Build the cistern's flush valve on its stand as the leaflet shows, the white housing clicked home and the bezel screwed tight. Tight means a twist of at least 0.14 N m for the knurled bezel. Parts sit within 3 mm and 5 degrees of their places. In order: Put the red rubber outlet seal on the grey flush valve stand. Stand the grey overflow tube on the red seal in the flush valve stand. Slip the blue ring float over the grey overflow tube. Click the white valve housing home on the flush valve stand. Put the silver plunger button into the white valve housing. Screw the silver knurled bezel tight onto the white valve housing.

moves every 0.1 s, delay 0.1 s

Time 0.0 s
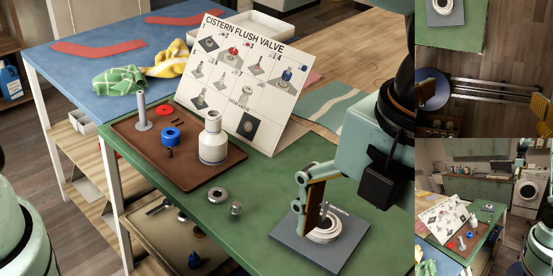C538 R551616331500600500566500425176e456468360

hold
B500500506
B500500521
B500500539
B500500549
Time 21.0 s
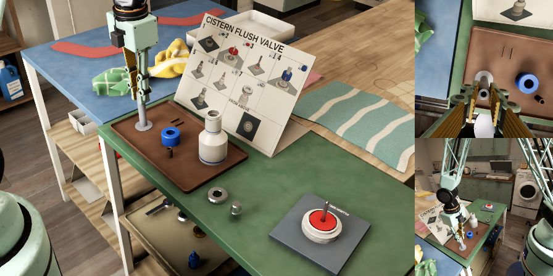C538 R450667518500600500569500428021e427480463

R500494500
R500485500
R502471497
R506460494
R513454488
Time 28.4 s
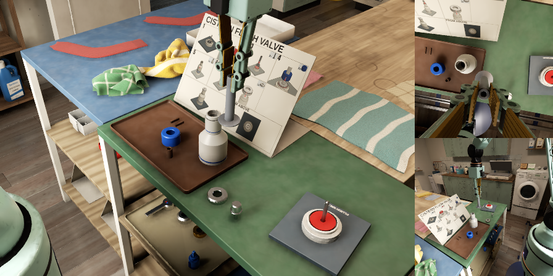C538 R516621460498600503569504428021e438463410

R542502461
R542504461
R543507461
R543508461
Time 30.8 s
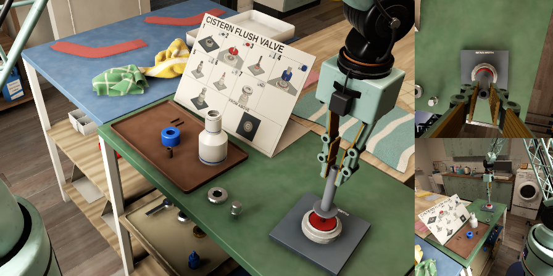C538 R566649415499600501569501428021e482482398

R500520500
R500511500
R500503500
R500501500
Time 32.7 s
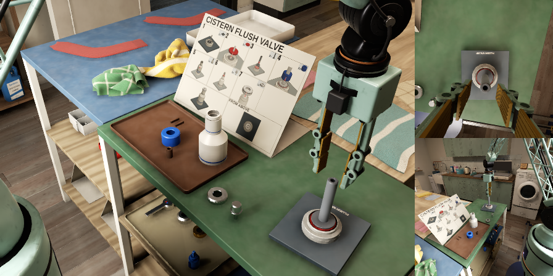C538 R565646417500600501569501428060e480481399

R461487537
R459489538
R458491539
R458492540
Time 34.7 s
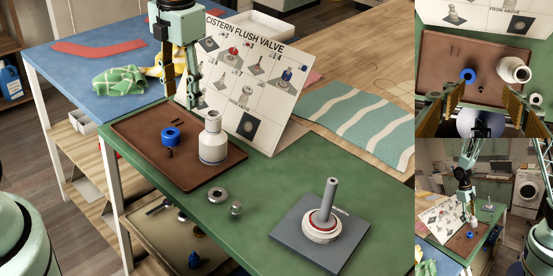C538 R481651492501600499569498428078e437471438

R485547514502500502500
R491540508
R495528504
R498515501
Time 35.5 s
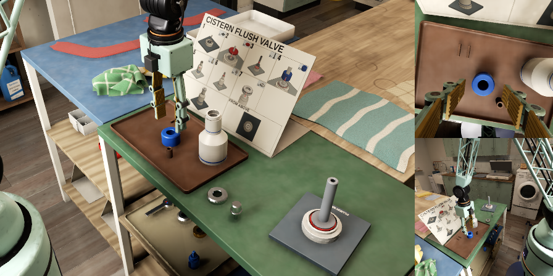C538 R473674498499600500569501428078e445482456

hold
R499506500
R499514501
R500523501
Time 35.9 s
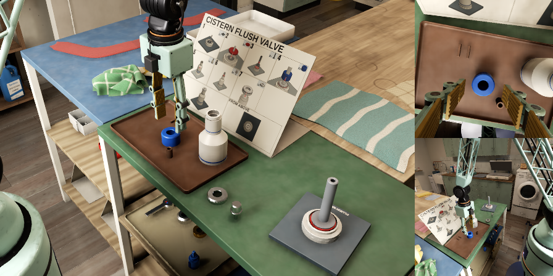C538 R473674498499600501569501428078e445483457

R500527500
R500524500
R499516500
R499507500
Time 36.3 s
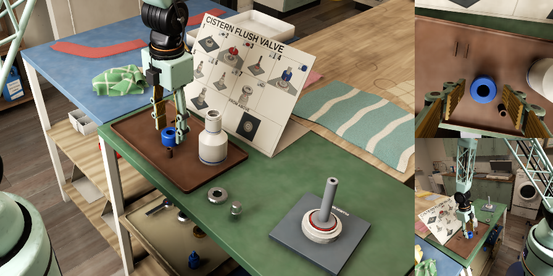C538 R473685498499600500569501428078e450489464

R500502500
hold
R500499500500500500460
R500500500500500500460
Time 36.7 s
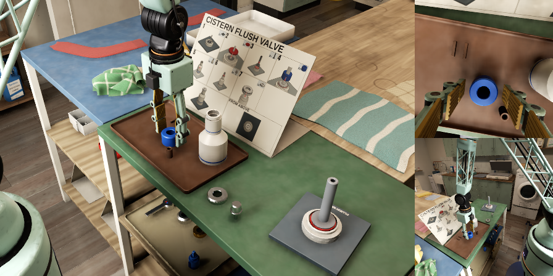C538 R473686498499600501569501428078e451491465

R500500500500500500460
R500500500500500500460
R500500500500500500460
R500500500500500500490
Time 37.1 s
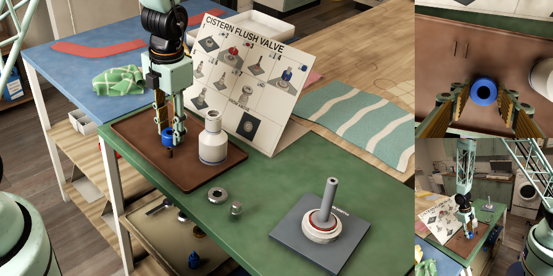C538 R473686498499600501569501428054e451490465

R500500500500500500490
R500500500500500500490
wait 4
R500494500
R500485500
R501470499
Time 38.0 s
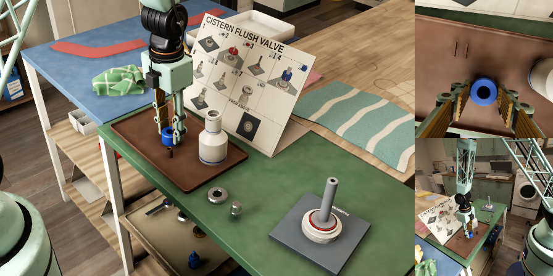C538 R473685498499600501569501428053e450490465

R503459498
R507450493
R511448489
R516449484
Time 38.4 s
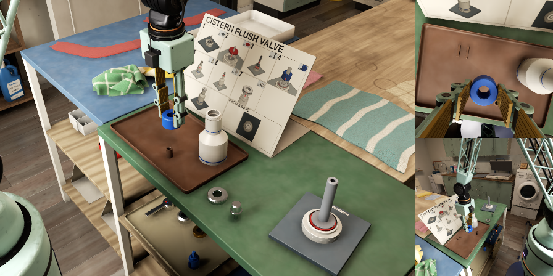C538 R475667497500600501569501428053e443480453

R521451480
R527456476
R531461472
R535468469
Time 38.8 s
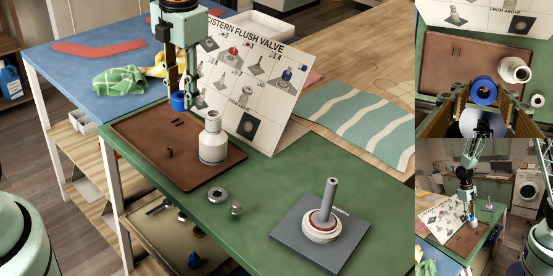C538 R484647488499600502569502428053e438470435

R537473465
R540478463498501499500
R541482462
R542486461
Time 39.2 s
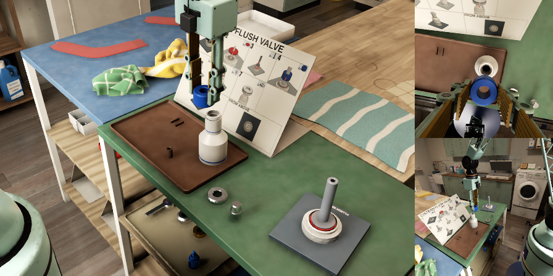C538 R500636474498600503569503428053e439466422

R542490461
R542493460
R543496460
R543498460
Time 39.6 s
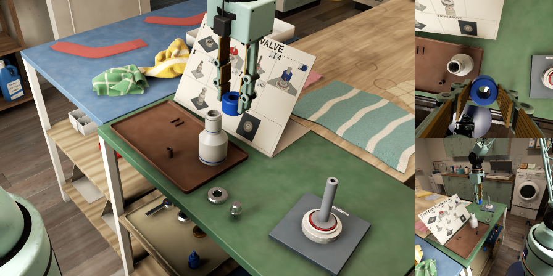C538 R517632459498600502569503428053e444466414

R544501460
R544503460
R543505460
R543507460498501498500
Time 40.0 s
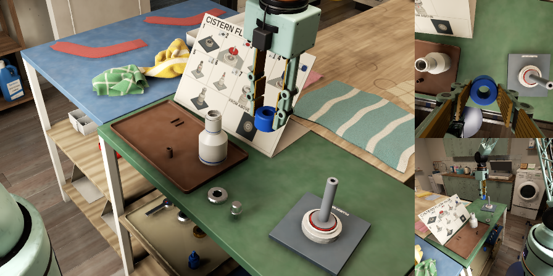C538 R535632443498600502569503428053e454469408

R543509460
R543510460
R542512460
R538514463
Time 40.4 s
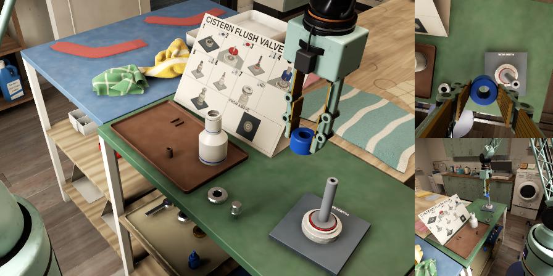C538 R553635427498600502568503427053e467474403

R534515468
R525514478
R515512486
hold
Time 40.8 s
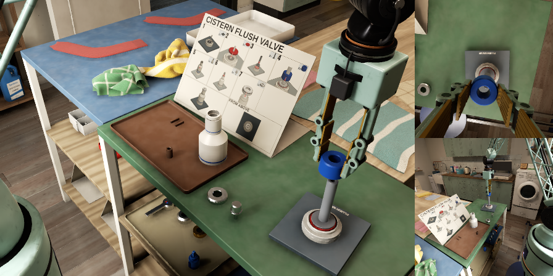C538 R566641416498600502568503427053e478480398

R502502498
R500500499
hold
hold
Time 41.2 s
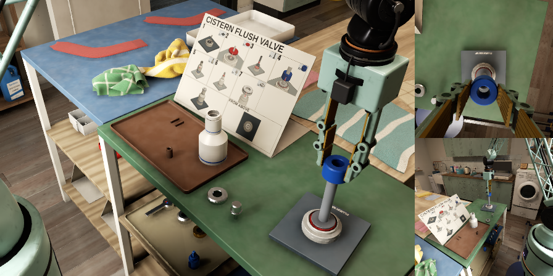C538 R566642415500600500568501427053e479480398

hold
R499505501
R498510501
R499515500
R500517500
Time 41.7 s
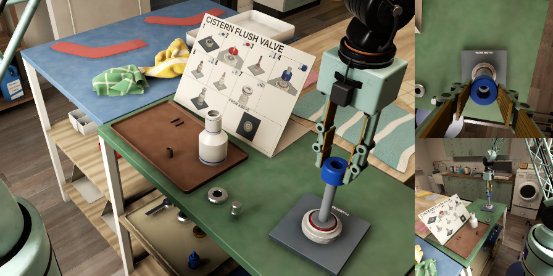C538 R566644415499600500568501427053e480481398

R500525500
R500533500
R500541500
R500543500
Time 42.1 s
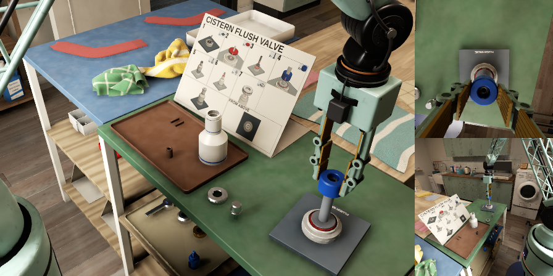C538 R566654415499600500568501427053e486485399

R500542500
R500537500
R500526500
R500515500
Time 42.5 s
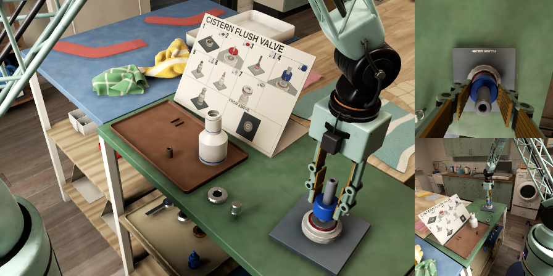C538 R566672415499600500568501427053e496493401

hold
R500501500
hold
hold
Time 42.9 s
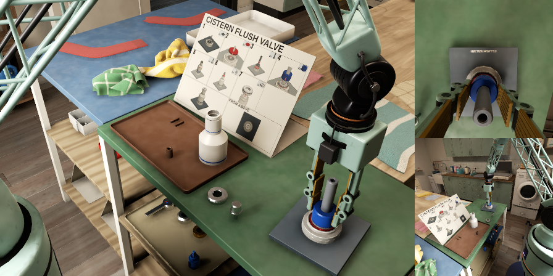C538 R566675415500600501568501427053e498495402

R500500500500500500518
hold
hold
hold
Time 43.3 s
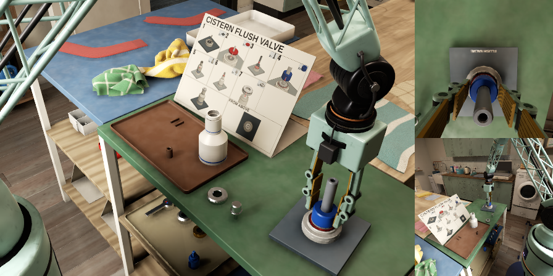C538 R566675415500600501568501427068e498495402

hold
R500495500
R500487500
R500473500
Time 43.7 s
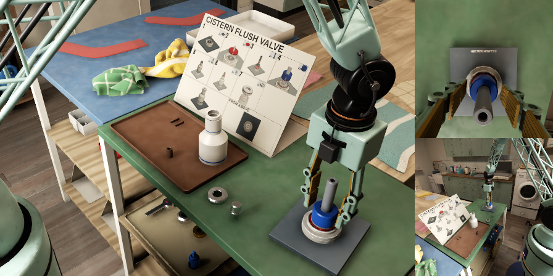C538 R566674415500600501568501427071e498495401

R500462500
R499453500
R500450500500500501497
R498455503
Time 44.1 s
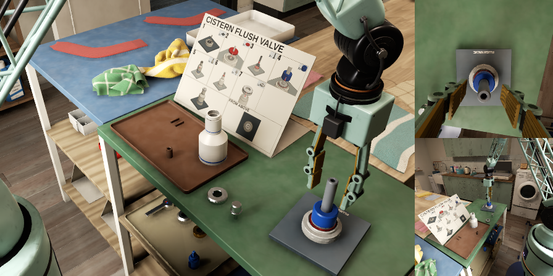C538 R566657415501600501568500427071e489487400

R493464508
R483477519
R473487531
R467494539
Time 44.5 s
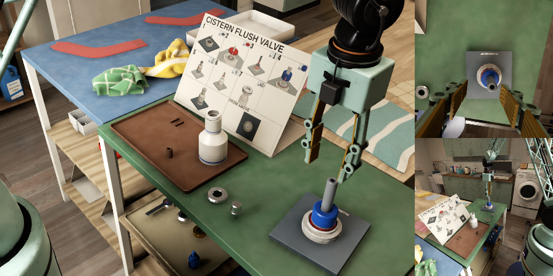C538 R561644420500600501568501427068e478480400

R464496541
R464498540
R464499541501501501500
R463500541
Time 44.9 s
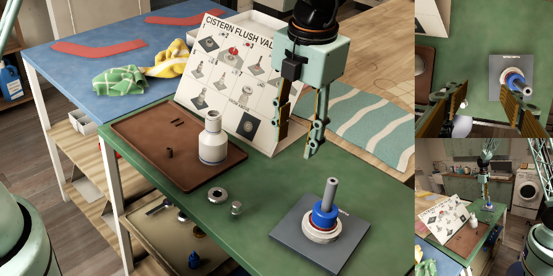C538 R546643437501600500568499427068e468475407

R463500541
R464500541
R464502541
R464502541
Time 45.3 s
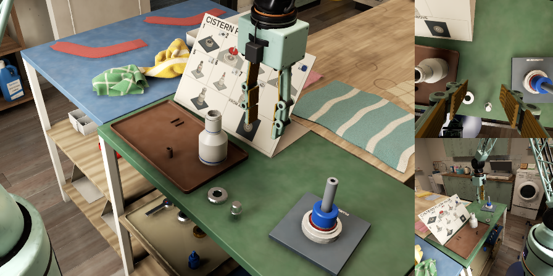C538 R531643453501600499567499426068e459472415

R463503540
R463504540
R464505540
R467507537
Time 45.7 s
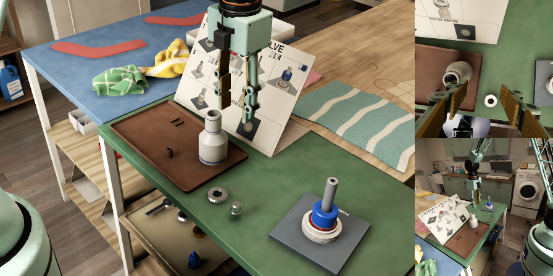C538 R515644470501600499567499426068e452471423

R471508533
R480509523
R489508514
R496505505
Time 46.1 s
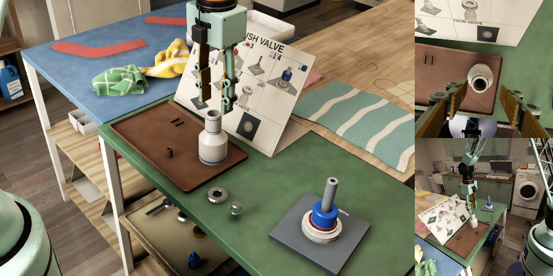C538 R504647481501600499568499426068e447472430

R499502502
hold
R500500500501501501500
hold
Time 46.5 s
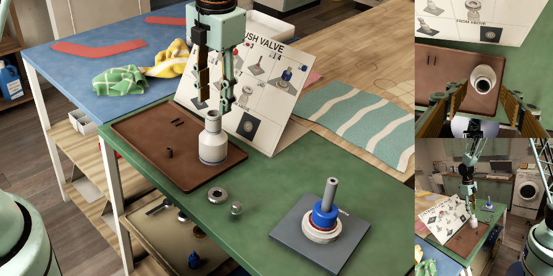C538 R504648482500600500568500426068e448472431

hold
R499506501
R498512501
R499521501
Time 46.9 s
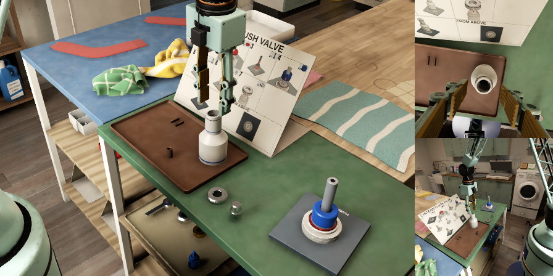C538 R503649482499600501567501426068e448472431

R500527500
R500530500
R500528500
R500521500
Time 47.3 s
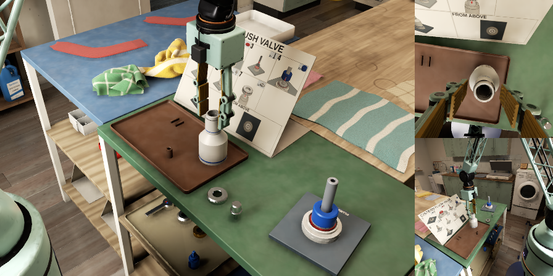C538 R503660482499600500567501426068e454477437

R499514499
R499506500
hold
R500500500
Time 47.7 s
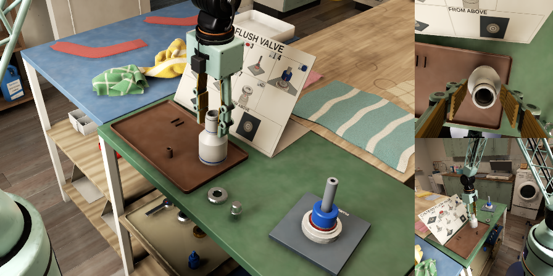C538 R503665482499600501567501426068e458480440

R500500500500500500460
R500500500500500500460
R500500500500500500460
hold
R501500500500500500460
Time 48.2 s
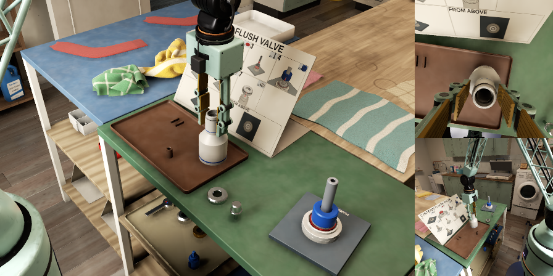C538 R503665482499600501567501426051e458480440

R501500500500500500460
R500500500500500500490
R500500500500500500490
R500500500500500500490
R500500500
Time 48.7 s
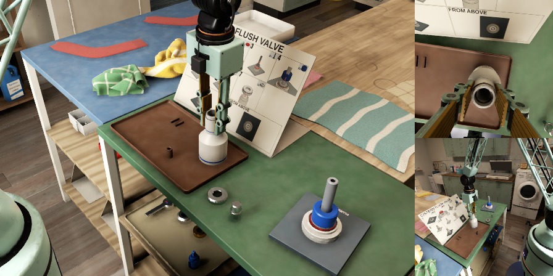C538 R503665482499600501567501426042e458480440

hold
hold
hold
hold
